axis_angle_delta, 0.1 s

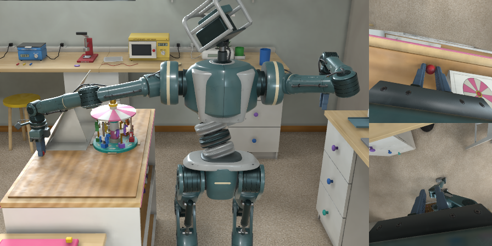R 123 -461 230, 0 0 -100, -100 -1 0, 24. L 76 787 23, 0 0 -100, 100 -4 0, 22. Base. Camera -1696 159 887, 93 -1 -38, 0 -100 0

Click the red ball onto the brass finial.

right position: 0.0 0.0 0.0
left position: 0.0 0.0 0.4; gripper: 1.2
base: 0.0 0.0 0.0
